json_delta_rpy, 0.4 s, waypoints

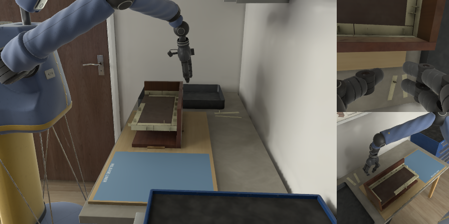R 805 175 256, 13 25 -96, 0 97 25, 27, tips 0 -25 176, 15 24 178, -15 24 178. Base. Camera 815 -1462 649, -6 94 -34, 100 7 0

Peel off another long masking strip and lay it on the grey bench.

{"arm": {"position": {"x": -75.5, "y": -29.0, "z": -18.0}, "rotation": {"roll": -9.0, "pitch": -1.4, "yaw": 13.6}, "thumb": {"thumb_x": 0.0, "thumb_y": -0.1, "thumb_z": 0.0}, "index": {"index_x": 0.0, "index_y": 0.6, "index_z": -0.1}, "middle": {"middle_x": 0.0, "middle_y": 0.7, "middle_z": -0.1}}, "base": {"forward": -0.1, "left": 0.0, "turn_left": 0.0}}
